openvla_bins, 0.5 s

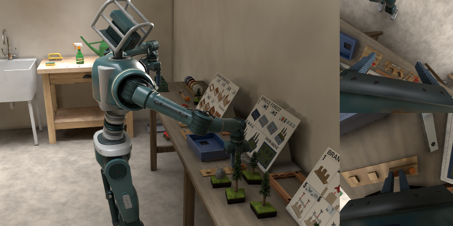R 314 249 1815, -1 94 34, 98 -6 19, 15. L -100 -183 2190, 0 94 34, -55 -28 79, 110. Base. Camera 877, 0 -94 -34

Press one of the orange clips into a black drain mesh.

125 98 125 128 128 128 0 128 128 128 128 128 128 255 128 128 128
